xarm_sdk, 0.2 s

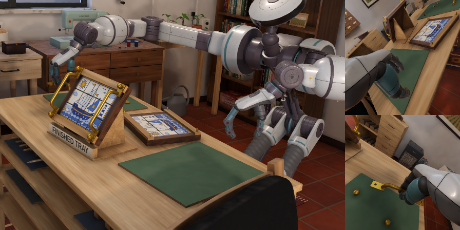R 820 -632 101, 0 -1 -100, 98 -22 1, 0, tips 21 52 151, 28 65 154, 6 62 152. L 679 257 121, 0 0 -100, -71 70 0, 66, tips 21 -15 153, 30 -101 155, 5 -101 154. Base. Camera 1997 1104 693, -70 -63 -32, -69 72 8
right.set_servo_cartesian([819.5, -631.7, 100.7, 179.7, 0.2, 77.4])
right.set_gripper_position(0)
right.move_thumb(20.6, 52.3, 151.2)
right.move_index(28.5, 64.7, 154.1)
right.move_middle(6.3, 62.4, 152.2)
left.set_servo_cartesian([678.6, 257.2, 121.1, -179.8, 0.1, -134.4])
left.set_gripper_position(470)
left.move_thumb(21.0, -14.8, 153.2)
left.move_index(30.2, -101.3, 154.8)
left.move_middle(5.5, -100.7, 154.4)
base.move(0.0, 0.0, 0.0)

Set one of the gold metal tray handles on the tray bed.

right.set_servo_cartesian([813.2, -623.8, 108.8, 179.7, 0.2, 78.1])
right.move_thumb(24.2, 68.6, 144.9)
right.move_index(28.6, 49.8, 147.8)
right.move_middle(6.6, 59.7, 150.8)
left.set_servo_cartesian([678.7, 257.3, 120.8, -179.8, 0.1, -134.4])
left.move_thumb(20.9, -14.9, 153.2)
left.move_index(30.2, -101.5, 154.8)
left.move_middle(5.5, -100.0, 154.4)
base.move(0.2, -0.1, 0.0)
